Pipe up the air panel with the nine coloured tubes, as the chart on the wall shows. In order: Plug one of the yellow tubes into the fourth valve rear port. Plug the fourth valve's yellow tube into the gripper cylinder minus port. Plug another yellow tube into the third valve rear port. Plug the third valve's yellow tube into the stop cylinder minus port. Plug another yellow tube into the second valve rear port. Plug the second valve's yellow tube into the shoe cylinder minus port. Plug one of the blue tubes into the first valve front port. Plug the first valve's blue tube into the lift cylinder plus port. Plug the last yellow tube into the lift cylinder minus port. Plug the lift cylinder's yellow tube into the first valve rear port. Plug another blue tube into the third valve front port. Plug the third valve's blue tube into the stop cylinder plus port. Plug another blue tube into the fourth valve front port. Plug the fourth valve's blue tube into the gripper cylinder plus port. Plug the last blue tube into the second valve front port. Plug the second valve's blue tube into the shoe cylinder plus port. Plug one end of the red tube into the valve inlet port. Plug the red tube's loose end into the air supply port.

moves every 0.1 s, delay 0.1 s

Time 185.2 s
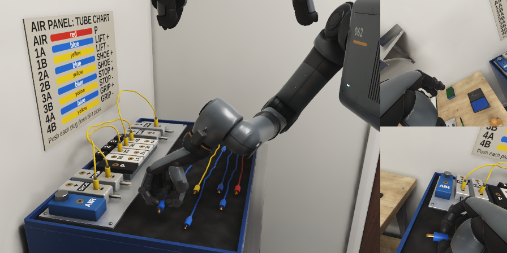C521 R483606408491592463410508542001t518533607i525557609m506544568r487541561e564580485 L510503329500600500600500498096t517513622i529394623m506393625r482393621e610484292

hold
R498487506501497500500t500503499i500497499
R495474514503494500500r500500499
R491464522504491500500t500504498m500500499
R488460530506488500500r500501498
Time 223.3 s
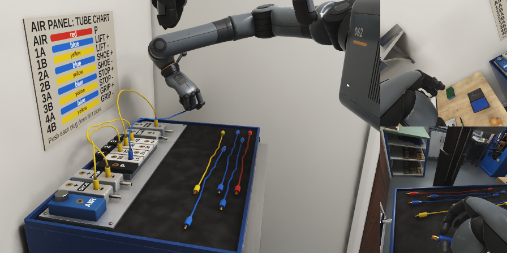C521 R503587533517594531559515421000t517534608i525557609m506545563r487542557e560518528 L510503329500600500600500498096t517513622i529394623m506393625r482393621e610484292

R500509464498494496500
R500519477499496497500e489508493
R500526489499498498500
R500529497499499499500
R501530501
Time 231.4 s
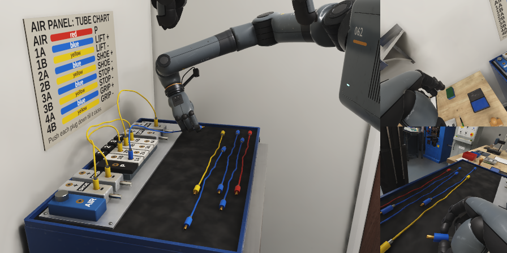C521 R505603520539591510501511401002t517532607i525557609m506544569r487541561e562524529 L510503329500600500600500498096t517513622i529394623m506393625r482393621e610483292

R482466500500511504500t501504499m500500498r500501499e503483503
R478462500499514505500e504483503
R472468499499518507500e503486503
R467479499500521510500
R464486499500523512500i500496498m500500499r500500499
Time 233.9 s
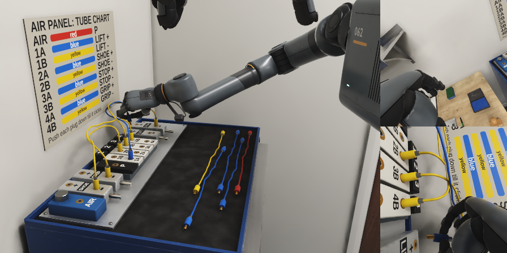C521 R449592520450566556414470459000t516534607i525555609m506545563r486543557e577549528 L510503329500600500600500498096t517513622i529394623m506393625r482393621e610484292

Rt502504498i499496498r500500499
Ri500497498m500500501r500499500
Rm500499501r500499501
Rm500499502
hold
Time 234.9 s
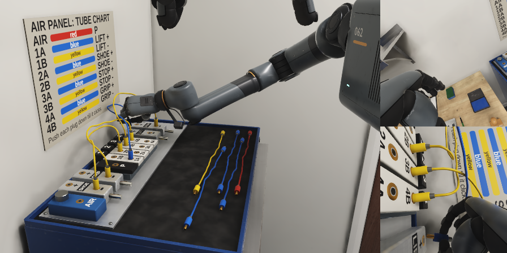C521 R449595521450564558414469460000t517534607i525556609m506544565r487542558e577552527 L510503329500600500600500498096t517513622i529394623m506393625r482393621e610484292

R499503502m500500499
R498502502
R498501502
R498501502
R498501502
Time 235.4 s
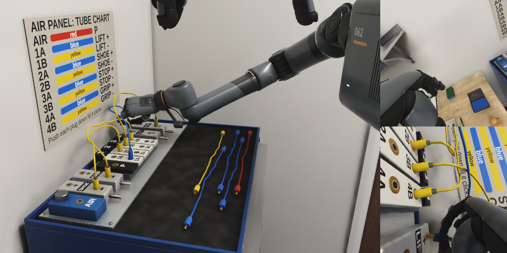C521 R448597523451567556414470460000t517534607i525556609m506545564r486543557e577552527 L510503329500600500600500498096t517513622i529394623m506393625r482393621e610484292

R498501502
R498502502
R498503501
R500502498
R502501496
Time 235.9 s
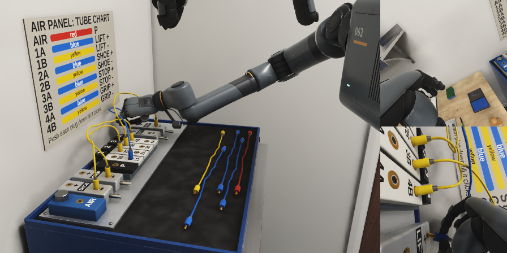C521 R447598524451567556414469460000t517534607i525556609m506545564r486543557e576552526 L510503329500600500600500498096t517513622i529394623m506393625r482393621e610484292

R503502495t502507497i499494496
R503502494i499493496
R503503495t502509496i499492495
R502504497t503509496i499491495
R501506498t503510496i499490494
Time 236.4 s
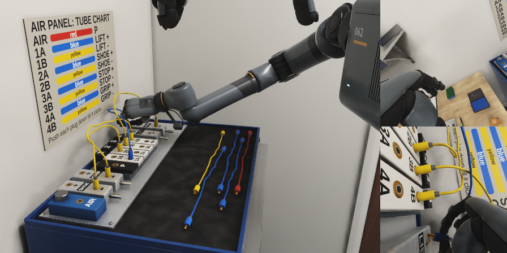C521 R448598521451567555414469460000t516534607i525556609m506545564r486543557e577553526 L510503329500600500600500498096t517513622i529394623m506393625r482393621e610484292

R501506500
R500505500
hold
hold
R501500500
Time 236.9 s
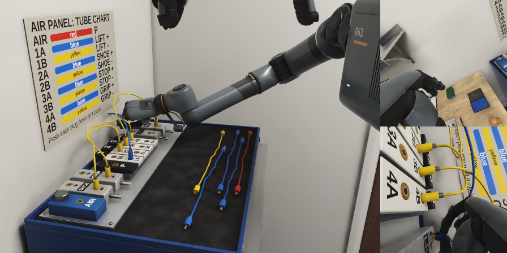C521 R448599521451567555414469460000t516535607i525556609m506545564r486543557e577554526 L510503329500600500600500498096t517513622i529394623m506393625r482393621e610484292

R501497500
R500495501
R499493500t503506498i499493496m500500499
R499492499t503503499i499495497
R500492500
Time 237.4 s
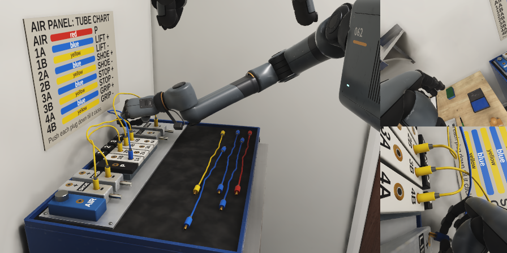C521 R448597521451567555414470460000t516535607i525556609m506545564r486543557e577552526 L510503329500600500600500498096t517513622i529394623m506393625r482393621e610484292

hold
hold
hold
R499500500503500500500
R499500501506501501500
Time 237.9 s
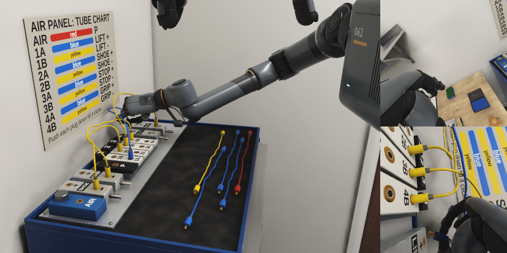C521 R448595521451567556414470460000t517534607i525556609m506545563r486543557e577551527 L510503329500600500600500498096t517513622i529394623m506393625r482393621e610484292

R500501502509501503500e498504497
R500502503511500503500
R499502503512500503500
R499502502511501503500
R499502502509501503500
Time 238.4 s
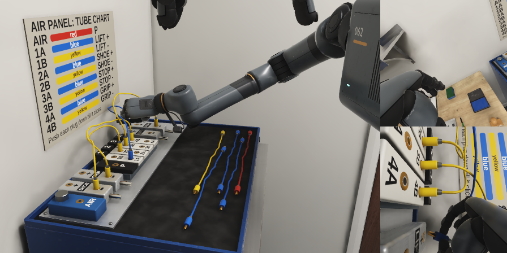C521 R448595522449554567414474456000t517534607i525556609m506545563r486543557e576553525 L510503329500600500600500498096t517513622i529394623m506393625r482393621e610484292

R499501502506500502500
R500502501503500501500
R500502501501500500500
R499502501
R498502502
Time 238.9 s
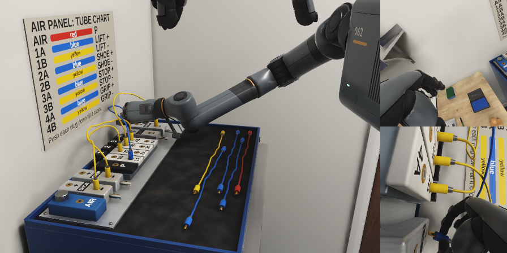C521 R447596523448546572415476454000t517534607i525556609m506545563r486543557e575556524 L510503329500600500600500498096t517513622i529394623m506393625r482393621e610484292

hold
R498501501
R498502501
R499502501
hold
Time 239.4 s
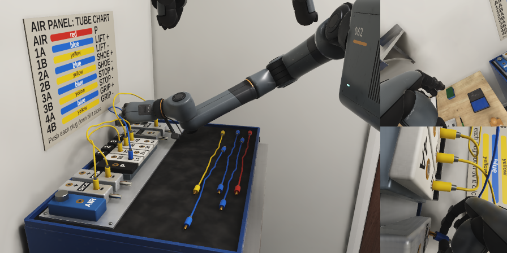C521 R446597524448546572415476454000t517534607i525556609m506545563r486543557e575556523 L510503329500600500600500498096t517513622i529394623m506393625r482393621e610484292

hold
hold
R501500499498500500500
R502500497496500499500
R503500495496500499500m500500501
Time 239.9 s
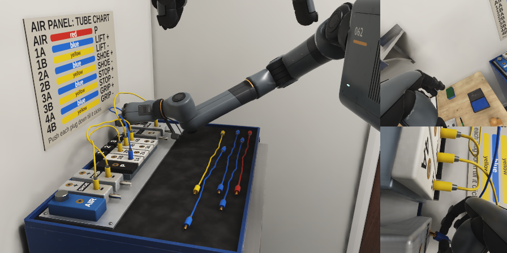C521 R446597524448546572415476454000t517533607i525556609m506545563r486543557e575557523 L510503329500600500600500498096t517513622i529394623m506393625r482393621e610484292

R504500494496500499500
R504500495495500498500t502506498i500494497
R503500496495500499500t502507497i500493496
R502501496496500499500t502506497i500494496m500500499
R502502497497500499500t502506498i500495497
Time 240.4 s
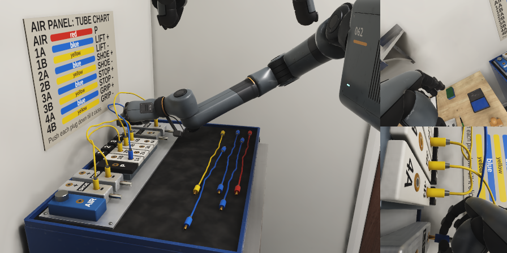C521 R448597522449554567414473456001t517533608i525556609m506545564r486543557e576555524 L510503329500600500600500498096t517513622i529394623m506393625r482393621e610484292

R501504498t502507497i499494496
R500506499t502508497i499493496
Rt502509496i500491495
Rt502510496
Rt503511495i499490494
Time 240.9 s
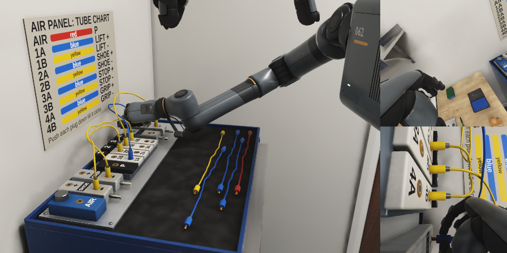C521 R449599521449556566414473457001t516533608i525556609m506545563r486543557e576556524 L510503329500600500600500498096t517513622i529394623m506393625r482393621e610484292

hold
hold
R499503501t503512495i499489493
R498503502t504513494i499488492
R499503502
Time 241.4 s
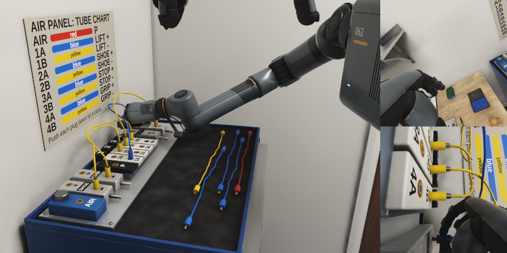C521 R449599521449556566414473457000t515533607i525556609m506545563r486543557e576556524 L510503329500600500600500498096t517513622i529394623m506393625r482393621e610484292

R500503501
hold
R499502500
R499503500
hold
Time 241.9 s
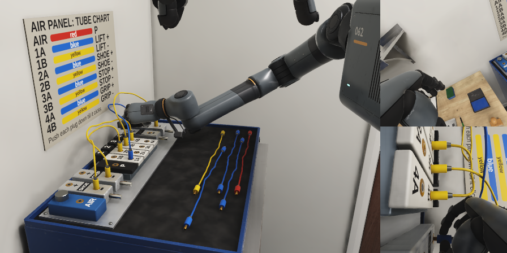C521 R449599521449556565414473457000t515534607i525556609m506545563r486543557e576556524 L510503329500600500600500498096t517513622i529394623m506393625r482393621e610484292

hold
R499501500m500500501
R499500500t503509496i499492495m500499503r500499502
R499499500t503503499i500500498m500498507r500499505
R500499500499500500500t502498500i500505499m500500508r500497507
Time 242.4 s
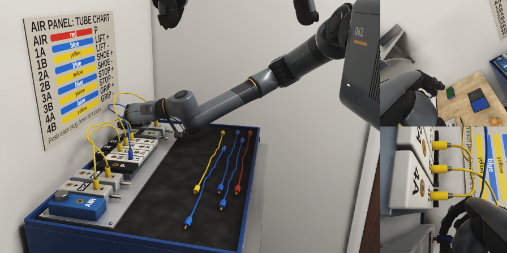C521 R449599521449556565414473457000t515534607i525556609m506545564r486543557e576556524 L510503329500600500600500498096t517513622i529394623m506393625r482393621e610484292

R499497500497500499500t502497500i500506499m500501507r500498507
R499496501495499498500t502497500i501506500m500501506r500499505
R499494501492499497500t500498500i500503500r500500503
R499493502490499496500r500500502
R499492502488499496500i500499500
